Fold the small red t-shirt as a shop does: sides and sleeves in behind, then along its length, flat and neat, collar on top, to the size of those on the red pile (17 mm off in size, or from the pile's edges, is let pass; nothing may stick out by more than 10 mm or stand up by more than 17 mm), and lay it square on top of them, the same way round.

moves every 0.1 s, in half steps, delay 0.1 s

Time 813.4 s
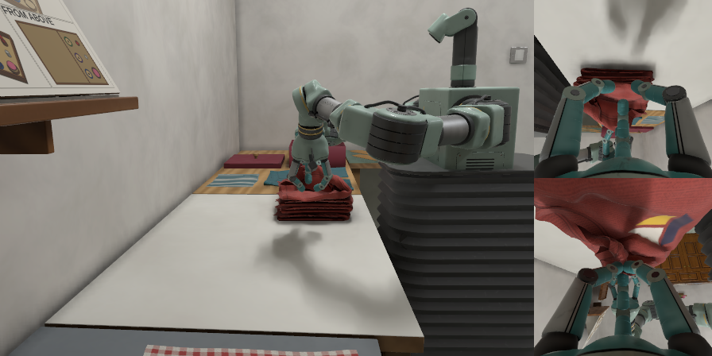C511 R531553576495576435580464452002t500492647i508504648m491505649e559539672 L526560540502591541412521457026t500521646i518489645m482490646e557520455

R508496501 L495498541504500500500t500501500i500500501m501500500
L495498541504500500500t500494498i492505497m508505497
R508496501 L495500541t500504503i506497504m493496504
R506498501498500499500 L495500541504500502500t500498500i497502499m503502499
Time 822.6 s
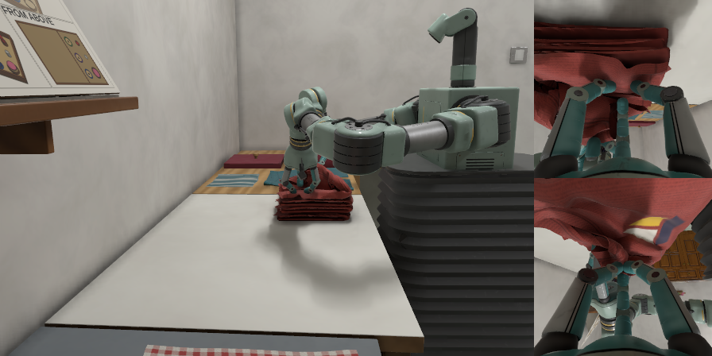C511 R533553576495574433580463453002t500492647i508504648m491505649e560540674 L523568567502588547412524459025t500521647i518490647m483490646e545528474

L502480496
L502480495t500499500
L503482493
L502484490t500498499
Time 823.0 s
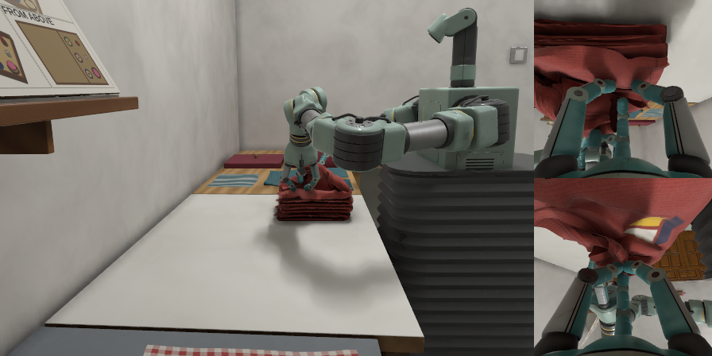C511 R533553576495574433580463453002t500492647i508504648m491505649e560540674 L523565567502588547412524459025t500522647i518490647m483490646e545526474

L503486488
L503486484t500499500
L504488482
L504490480
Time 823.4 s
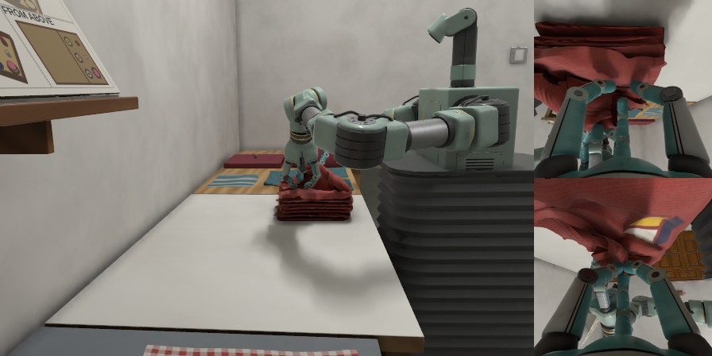C511 R533553576495574433580463453002t500492647i508504648m491505649e560540674 L523563565502588547412524459024t500520647i518490647m483490646e546525472

L504492480
L504494480
L503496484
L503496488
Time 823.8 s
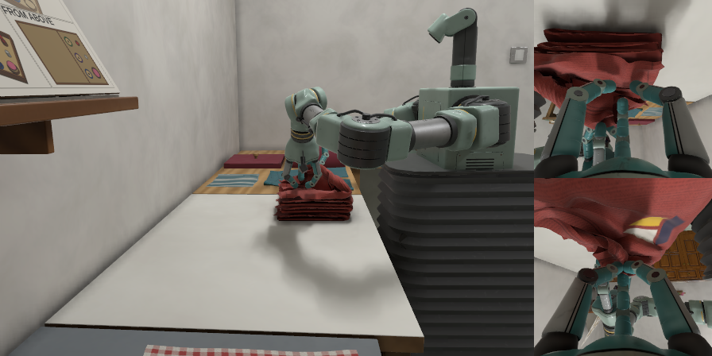C511 R533553576495574433580463453002t500492647i508504648m491505649e560540674 L523563562502588547412524459024t500520647i518490647m483490646e547524470

hold
hold
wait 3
L503498499500498500500
L504500500500494500500
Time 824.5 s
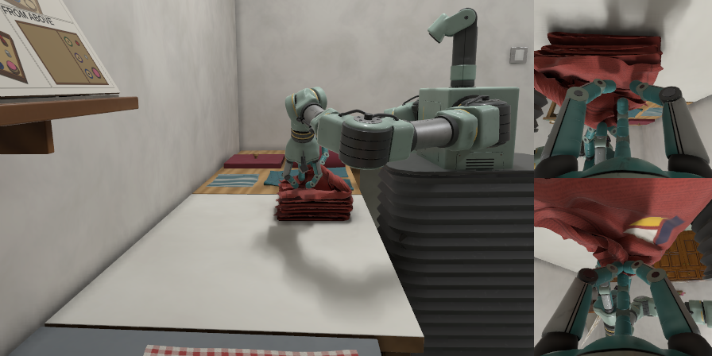C511 R533553576495574433580463453002t500492647i508504648m491505649e560540674 L523562561502588547412524459024t500520647i518490647m483490646e548524469

L506500501500488500500
L510500502500484500500
L513500501500482500500
L514502502499480502500
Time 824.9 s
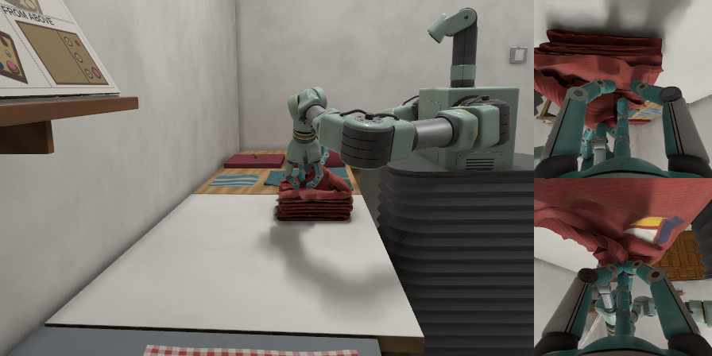C511 R533553576495574433580463453002t500492647i508504648m491505649e560540674 L524563561499588547415524454024t500520647i518490647m483490646e548524468

L516502503499478502500
L516502503499476502500
L516502503500474500500
L516504503500474500500
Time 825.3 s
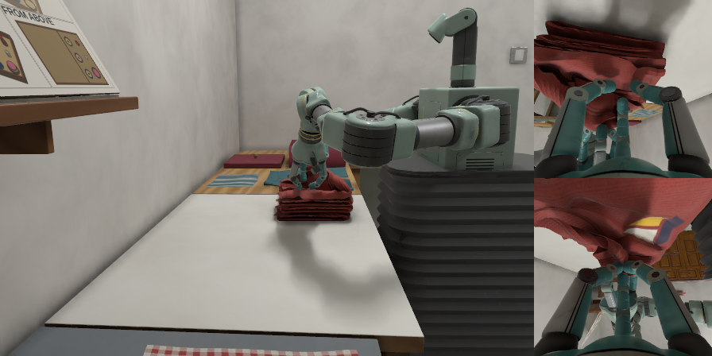C511 R533553576495574433580463453002t500492647i508504648m491505649e560540674 L526564561492588546421523443024t500520647i518490647m483490646e549523467

L516504503500474500500
L516504503500474500500
L514502502500476500500
L514502502500478500500
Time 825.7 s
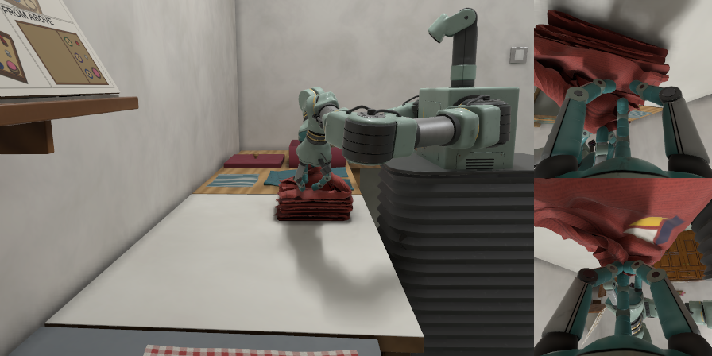C511 R533553576495574433580463453002t500492647i508504648m491505649e560540674 L528565562486588545430523433024t500520647i518490647m483490646e549522467

L513500501500480500500
L513502501498484499500
L509500500498488499500
L506500501500492500500
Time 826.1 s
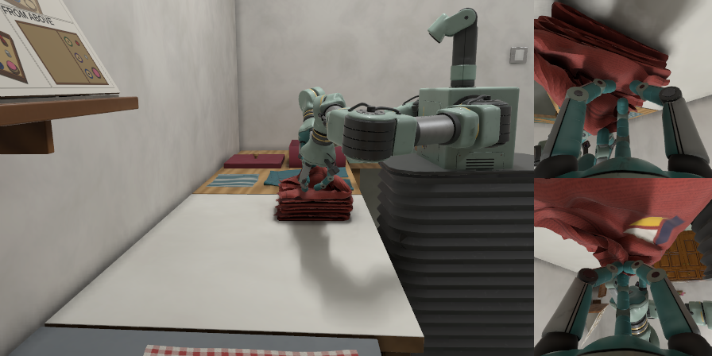C511 R533553576495574433580463453002t500492647i508504648m491505649e560540674 L529565562482589543437523426024t500520647i518490647m483490646e549521467

hold
hold
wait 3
L502500501
L502502501
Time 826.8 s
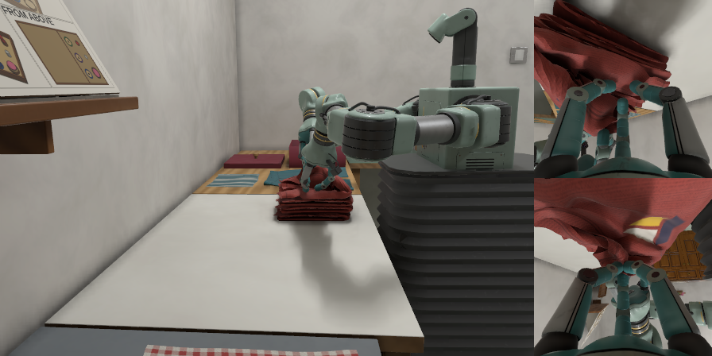C511 R533553576495574433580463453002t500492647i508504648m491505649e560540674 L529565562481588543438524425024t500520647i518490647m483490646e549521467

L503504499
L503506499
L503506499
L502506501
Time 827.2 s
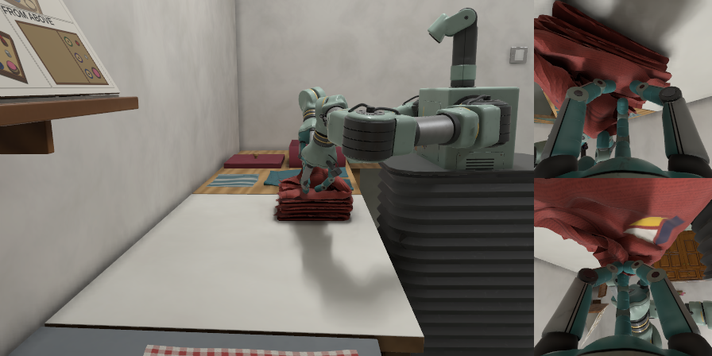C511 R533553576495574433580463453002t500492647i508504648m491505649e560540674 L529566562481588543438524425024t500520647i518490647m483490646e549521467

L502506501
L502506501
L503506503
L503506503
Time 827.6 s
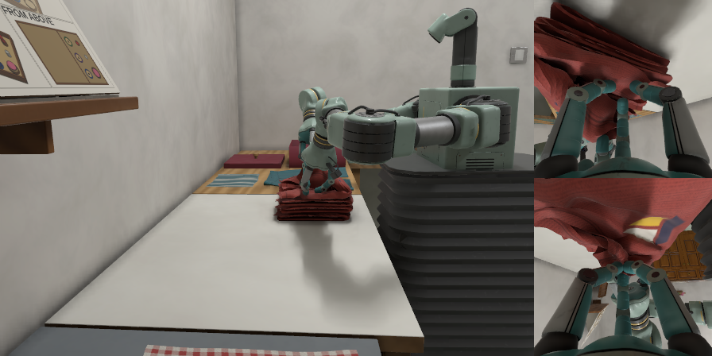C511 R533553576495574433580463453002t500492647i508504648m491505649e560540674 L529568562481588543438524425024t500520647i518490647m483490646e549522467

L504504506
L503502508
L502500510i500500499
L502500510
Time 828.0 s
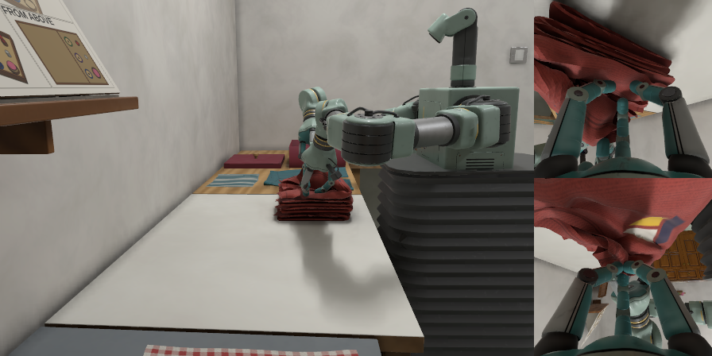C511 R533553576495574433580463453002t500492647i508504648m491505649e560540674 L530568563481588543438524425024t500520647i517490647m483490646e548523468

L502498510
L502498510
L503498508
L503498508i500500501
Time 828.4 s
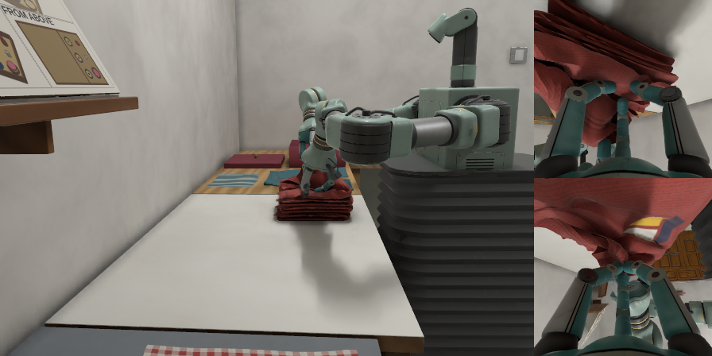C511 R533553576495574433580463453002t500492647i508504648m491505649e560540674 L530568564482588543438524425023t500520647i517490646m483490646e548523469

L503498508
hold
hold
hold
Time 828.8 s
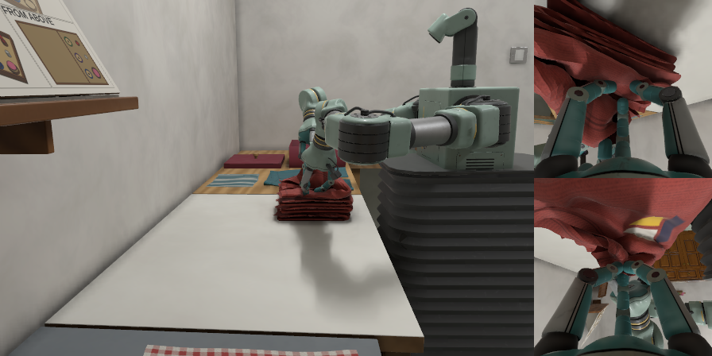C511 R533553576495574433580463453002t500492647i508504648m491505649e560540674 L530568565481588543438524425023t500520647i517491646m483490646e547523470

Lm499500501
Li501499501
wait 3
Lm500500499
hold
Lm500499499
Li501498500m500499500
L502494501
L503488499i502498500
L501480498
L502476496
L502474495497502501500i500501500
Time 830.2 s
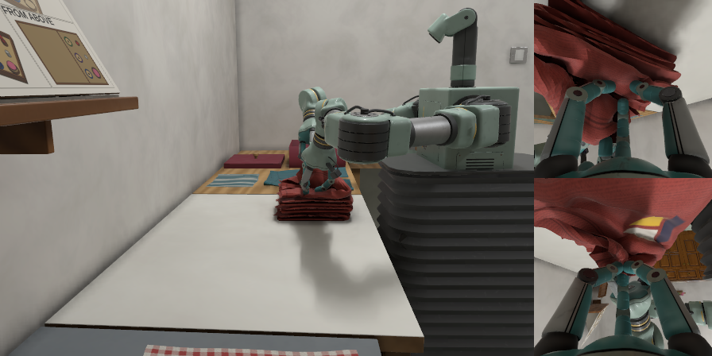C511 R533553576495574433580463453002t500492647i508504648m491506649e560540674 L530567565482588543438524425025t500520647i518489647m482490646e547522470

L501476492497504501500i499501500
L502478490496508500500
L500480489496512498500
L502482486496514498500
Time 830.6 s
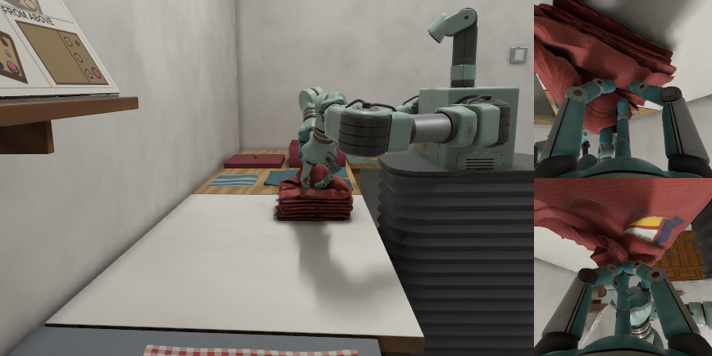C511 R533553576495574433580463453002t500492647i508504648m491506649e560540674 L530564564482589542437523426024t500520647i518490647m482490646e547519470

L501482483496516498500
L501484478496516500500
L500484476494516499500
L501486474494516499500
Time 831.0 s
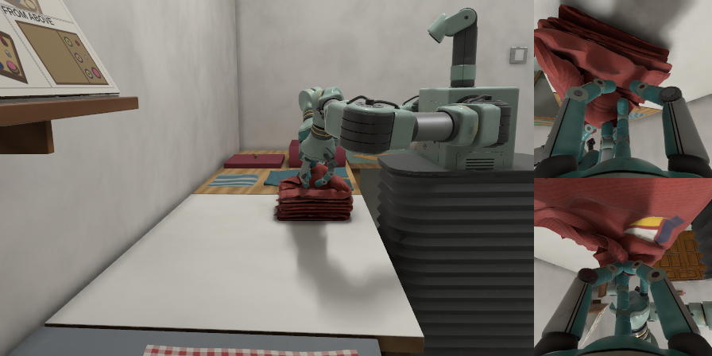C511 R533553576495574433580463453002t500492647i508504648m491505649e560540674 L530562561486590542431521431024t500520647i518490647m483490646e548517468

L502486470495516498500
L503488469495516498500
L504488467495516498500
L504490467496516500500
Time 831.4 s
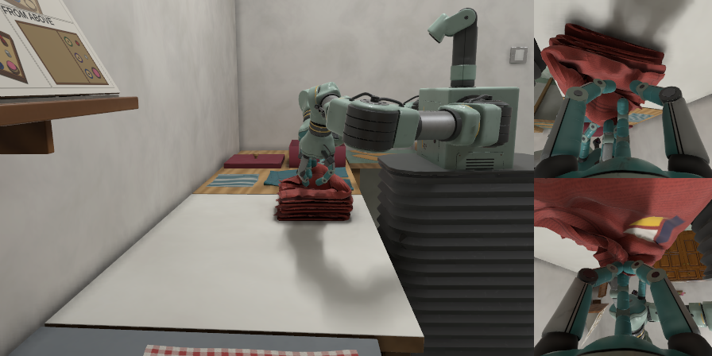C511 R533553576495574433580463453002t500492647i508504648m491505649e560540674 L530560557490591540426520436024t500520647i518490647m483490646e550516466

L503492469496514500500
L501494468496512500500
L502494470496512498500
L501496472496510498500
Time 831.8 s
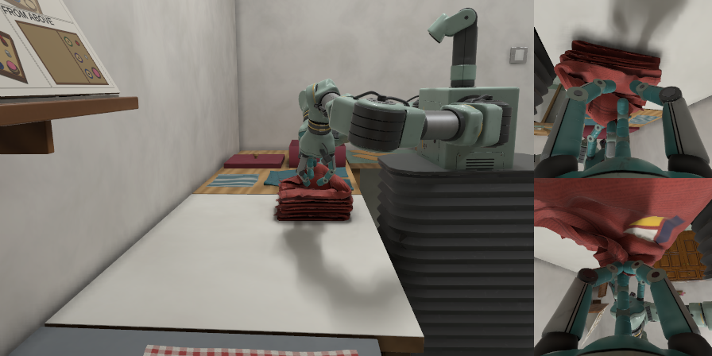C511 R533553576495574433580463453002t500492647i508504648m491505649e560540674 L530559552494592538421519442024t500520647i518490647m483490646e552516462

L502496475496510498500
L502498481
L503496488
hold
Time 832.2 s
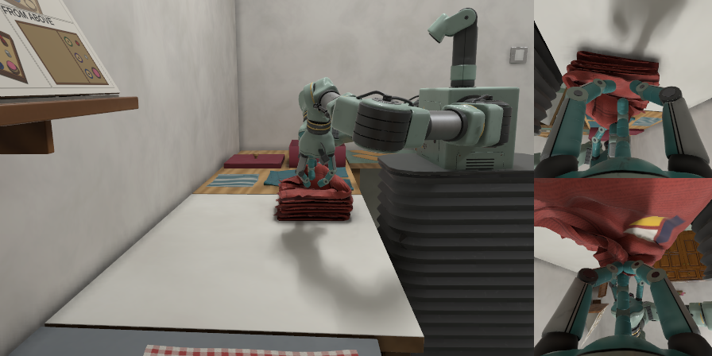C511 R533553576495574433580463453002t500492647i508504648m491505649e560540674 L530559548496593537418519446024t500520647i518490647m483490646e554516460

hold
hold
L503498499t500501500
R501498498502500501500 L501500494500502500500t500509500i508496500m492496500
R498498495504500500500 L500500485502502501500t500518500i515491500m485492500
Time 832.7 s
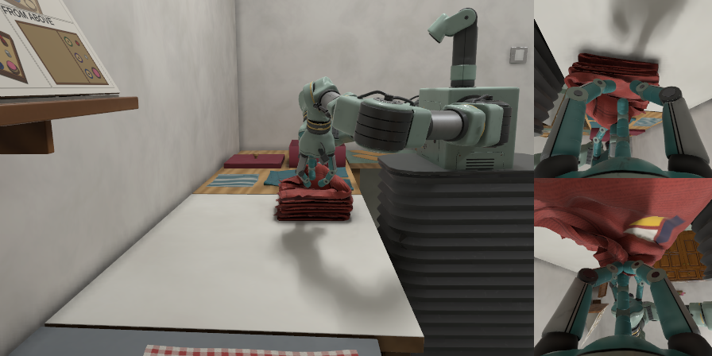C511 R533553576495574433580463453002t500492647i508504648m491505649e560540674 L530559548497593537418519446024t500520647i518490647m483490646e554515460

R495498491509500500500 L500502476502504501500t500523500i521488500m479488500
R494498489512500499500 L499502469504506502500t500525500i522487500m478487500
R492498488512500499500 L499502462504508500500
R492500488513500499500 L499504458504508500500
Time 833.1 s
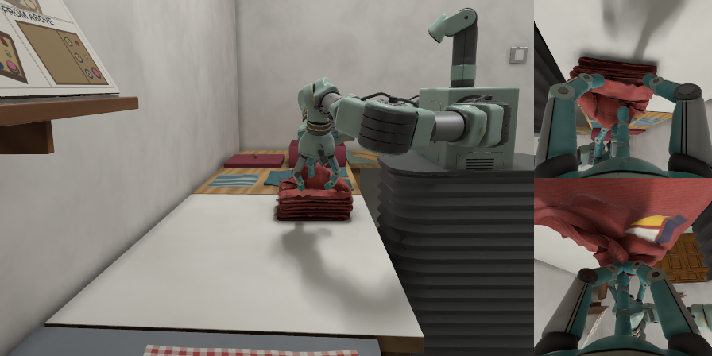C511 R532553575495577436580465451002t500492647i508504648m491505649e557538671 L530559544497592538417519448077t500548647i540477647m460477647e556517456

R490500487513500499500 L498504455504508500500m496498500
R491500485515500500500 L499504453504508500500
R490500483515500500500 L499504453504508500500
R490502483518500499500 L499504453504508500500
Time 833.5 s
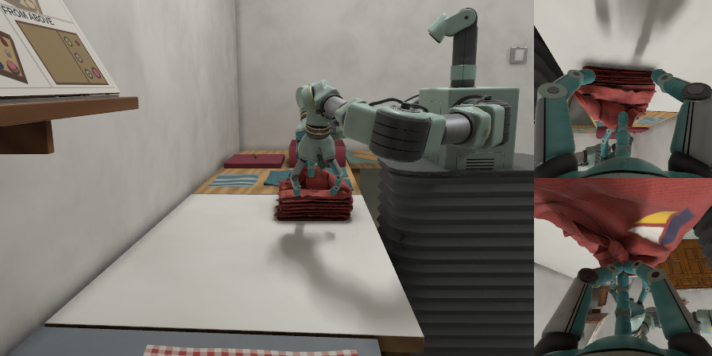C511 R530554573495581442580468449002t500492647i508504648m491505649e554534667 L529560537499591540415520452089t500553647i545474647m455474647e561520451

R488502482518500499500 L498502455504508502500
R488504482518500499500 L498502460504506502500
R488504482518500499500 L499500467504506502500
R488504482521500498500 L499500473
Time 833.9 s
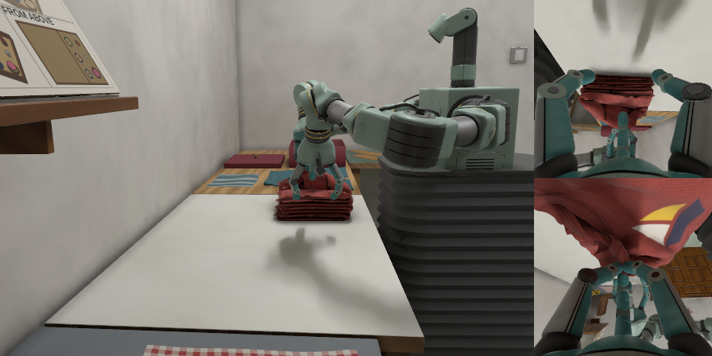C511 R528555570496586450580473446002t500492647i508504648m491505649e551529661 L529561530500590543413521456089t500553647i545474647m454474647e566522447

R487504481521500498500 L501500483503504499500
R487506479521502498500
R487506479521502498500
R487506479522500501500
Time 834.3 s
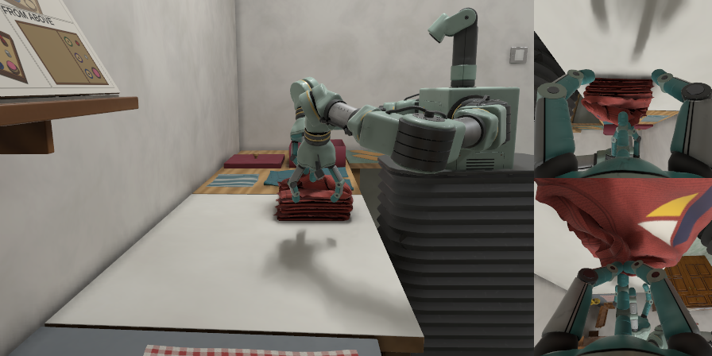C511 R527556568497591458579477444002t500492647i508504648m491505649e548525656 L529561528501590544412522458089t500553647i545474647m454474647e567522445

R487506479522500499500
R488508477522500499500
R488510477521500498500
R488510477520500500500
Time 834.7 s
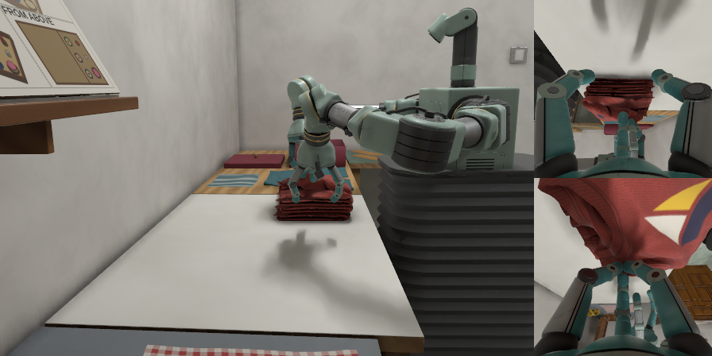C511 R524557565497595469579483441002t500492647i508504648m491505649e545519648 L529561527502590544412522458089t500553647i545474647m454474647e567522445

R489510480518500499500
R491510481520500500500
R490510483518500499500
R492512483518500499500
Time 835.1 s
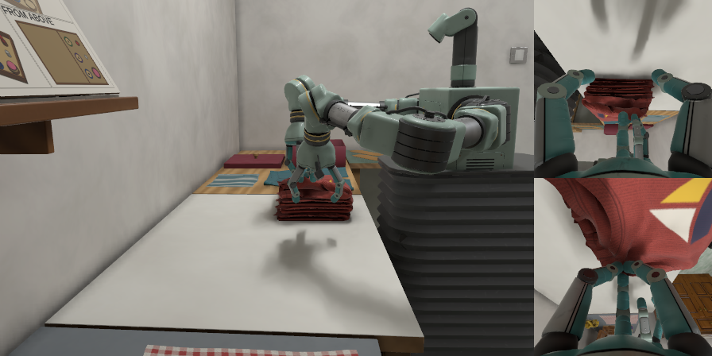C511 R522560561498598479579489440002t500492647i508504648m491505649e543516640 L529561527501590544412522458089t500553647i545474647m454474647e567522445

R493512486518500499500
R497512488516500498500
R499512488516500498500
R500512491513500499500
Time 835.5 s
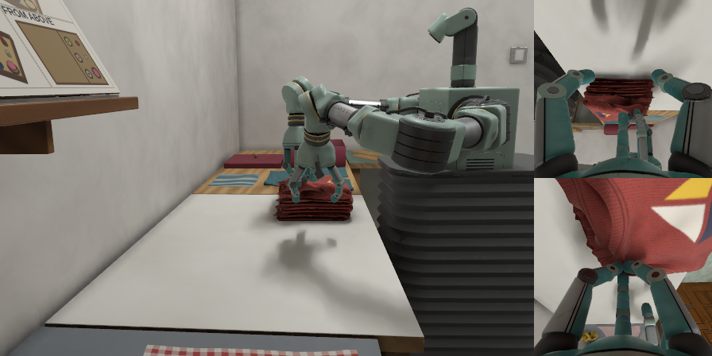C511 R521562559499599489579494439002t500492647i508504648m491505648e542513632 L529561527501590544412522458089t500553647i545474647m454474647e567522445

R500512491513500499500
R500512496511500500500
R500512496511500500500
R501510498509500500500
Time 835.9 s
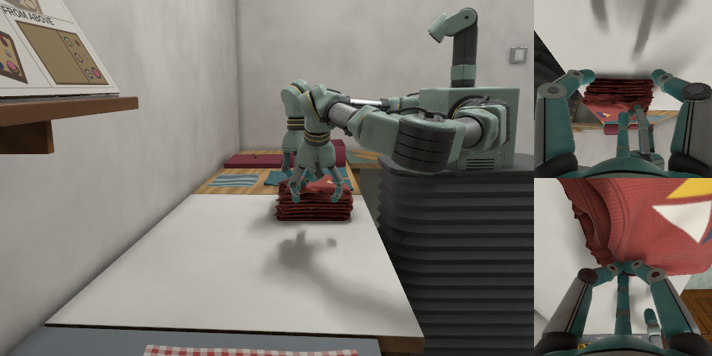C511 R520564558500600497579498439002t500492647i508504648m491505648e542512626 L529561527501590544412522458089t500553647i545474647m454474647e567522445

R501506498
hold
hold
hold
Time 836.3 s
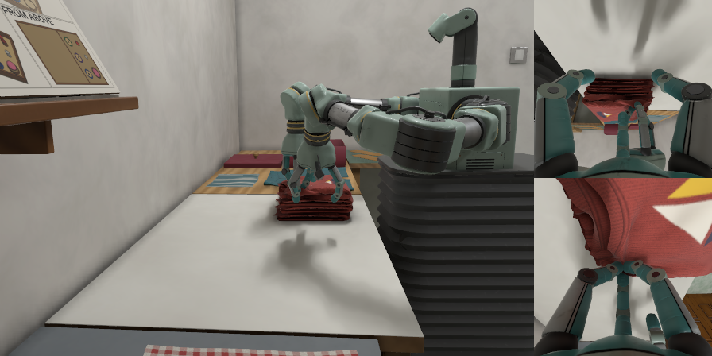C511 R520566557500600500579500439002t500492647i508504648m491505648e542511624 L529561527501590544412522458089t500553647i545474647m454474647e567522445

hold
hold
hold
R503498503
L501496503
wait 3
Ri470484476
Rt500515490i479489484m521487483
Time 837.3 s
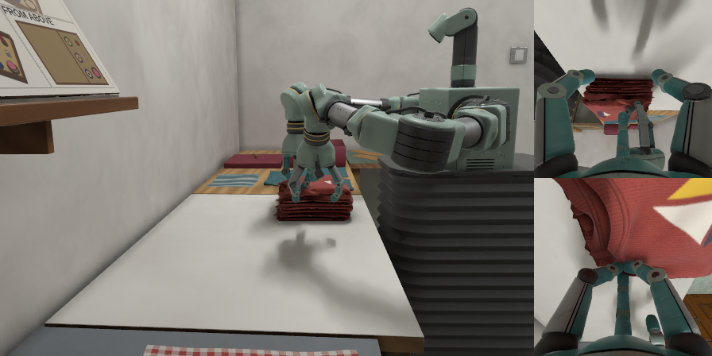C511 R520566557500600500579500439002t500492647i508504648m491505648e542511624 L528561528501590544412522458089t500553647i545474647m454474647e567522445

Rt500498496i498499494m503498493
Rt500486499i511507499m490506498
Rt500484500i513509499m487507499
Rt500485501i514510501m486508501
Rt500494501i507505501m493504501
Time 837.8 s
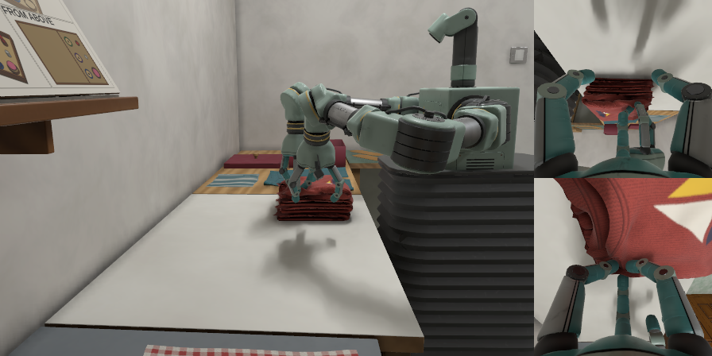C511 R520566557500600500579500439020t500481646i515508646m485509646e542511624 L528561528501590544412522458089t500553647i545474647m454474647e567522445

Rt500499501i502501501m498501501
Rt500501500i499499500m501499500
R502496501t500507497i491494496m509495496
Rt500513495i485491493m516491493
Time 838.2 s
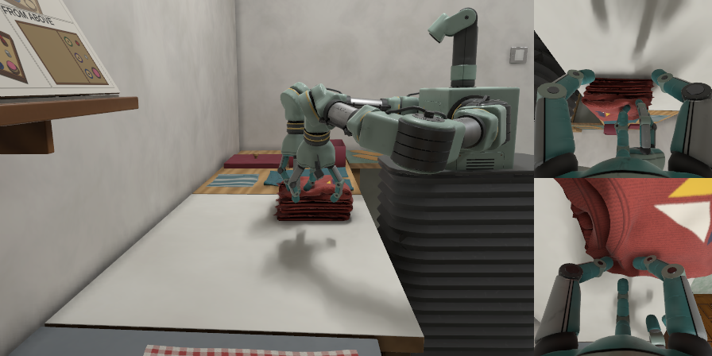C511 R520566557500600500579500439033t500475647i521512646m479512647e542511624 L528561528501590544412522458089t500553647i545474647m454474647e567522445

Rt500510497i488493495m512493495
R504494502t500495502i506504503m494503503
Rm489506505
hold
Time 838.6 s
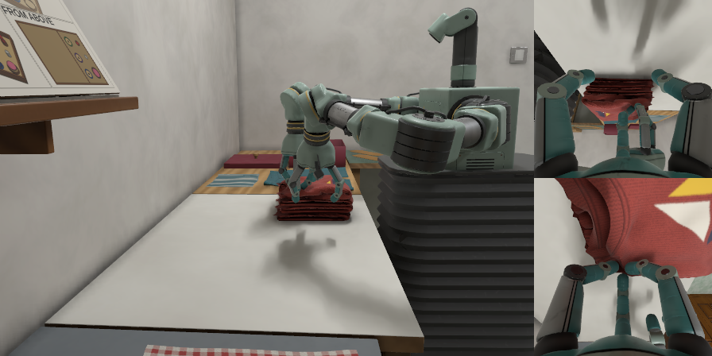C511 R520566557500600500579500439017t500481645i514508644m486508644e542511624 L528561528501590544412522458089t500553647i545474647m454474647e567522445

Rt500497501
R501496503
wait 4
R504490502
R503484503
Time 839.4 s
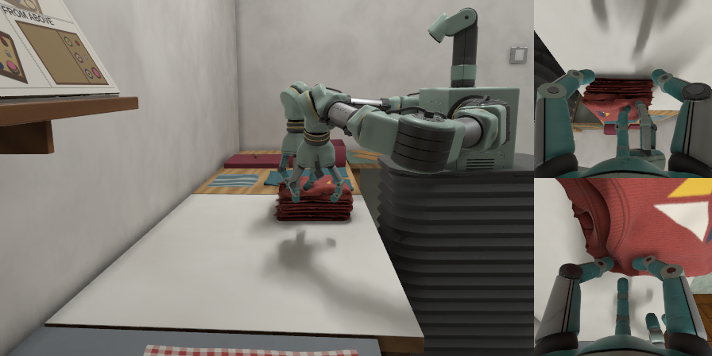C511 R520565557500600500579500439031t500476646i520512646m479512646e542511624 L528561528501590544412522458089t500553647i545474647m454474647e567522445

R503476503
R503472503
R503470503
R503474503
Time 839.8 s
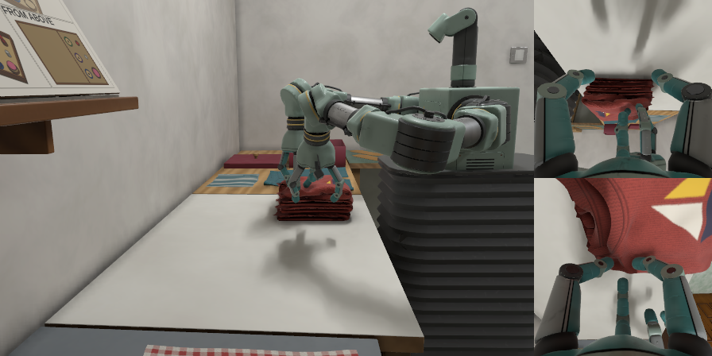C511 R520562558500600500579500439031t500476646i520512646m479512646e542508625 L528561528501590544412522458089t500553647i545474647m454474647e567522445

R503480503
hold
hold
hold
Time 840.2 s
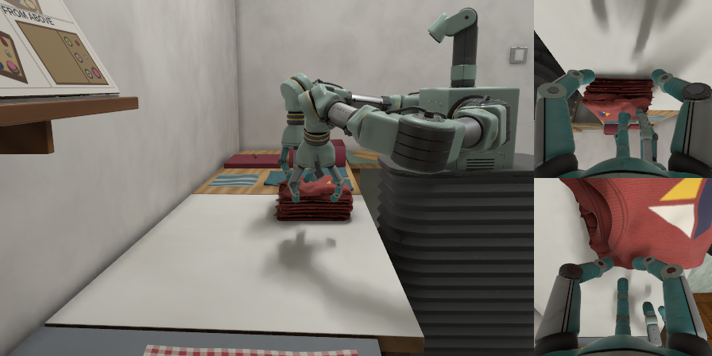C511 R520560558500600500579500439031t500476646i520512646m479512646e543506625 L528561528501590544412522458089t500553647i545474647m454474647e567522445

hold
R504494506t500495500i504502500m496503500 Lt500504500i504497500m496497500
R506490511t500487500i512506500m489507500 Lt500513500i512493500m489493500
R508486517t500480500i518510500m482511500 Lt500514500i513493500m487493500
R510484522500498500500t500475500i522513500m478513500
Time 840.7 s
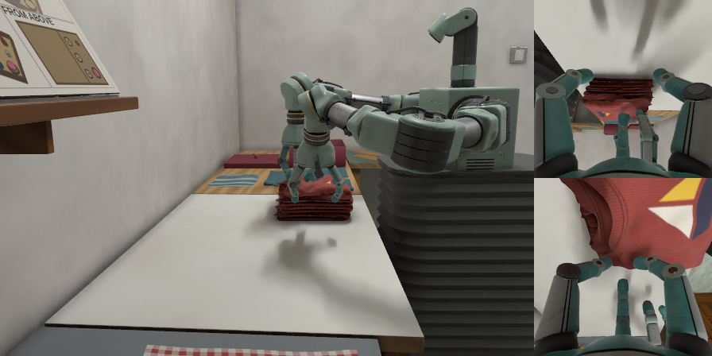C511 R520559558500600500579500439040t500471647i524514646m476514646e543506625 L528561528501590544412522458098t500558647i549471647m451471647e567522445

R511482525t500474500i524514500m476514500
R510480526t500477500i522513500m477513500
R511480529500498500500t500484500i515509500 Li501499500
R513480530
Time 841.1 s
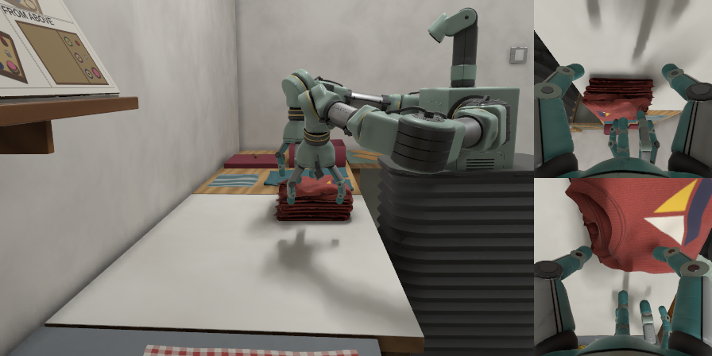C511 R522557562500600500580500439109t500437647i554531647m446531647e543504629 L528561528501590544412522458119t500568647i558467647m441467647e567522445

R514480533500496500500
R515480535
R516484538 L504494506497500501500
R515486540500498500500e504504535 L505490509493500501500
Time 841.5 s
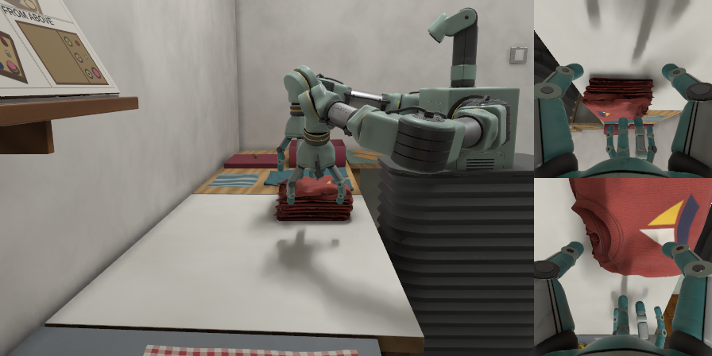C511 R524554567500600500581500441120t500432647i558534647m441534647e544502635 L528561528501590544412522458120t500568647i559466647m441467647e567522445

R517490540500498500500e504504535 L505486513490500502500
R516492542500496500500 L505482518488500501500
R518494543 L505480522487498501500
R517494545 L505478524485498500500
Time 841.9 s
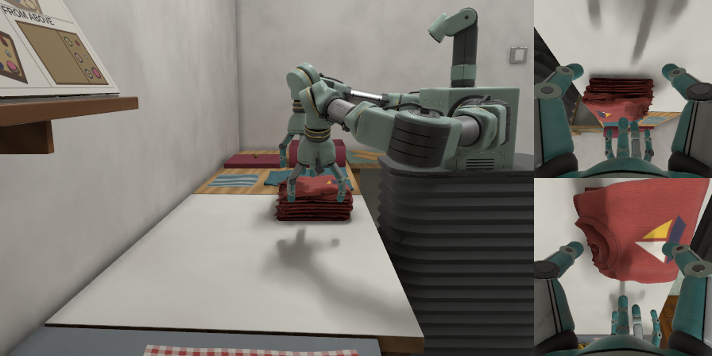C511 R525553572500600500581500442120t500432647i558534647m441534647e545502639 L529560529501591541412520457120t500568647i559466647m441467647e565520447

R519494546501498498500 L506478527485500500500
R519492546501498498500 L507478529482500501500
R519494546 L509478535482500501500
R519494546500496500500 L508478536480500500500
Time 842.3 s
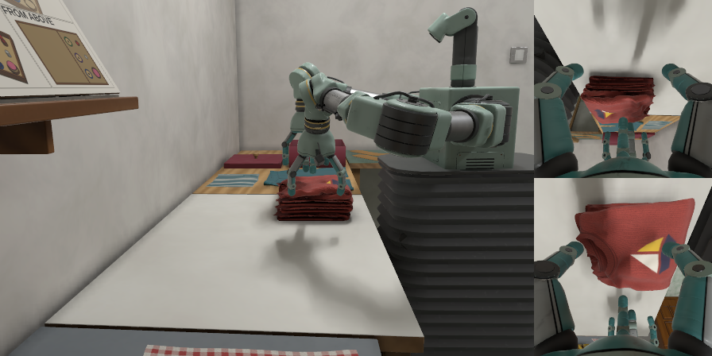C511 R528552579500600500582500443120t500432647i558534647m441534647e547501647 L529557533501595532412516455120t500568647i559466647m441467647e559514453

R519494546 L509480539480500500500
R517494545 L509480539480500500500
R518496543500498500500 L510482542479500502500
R516496542500498500500 L510484542479500502500
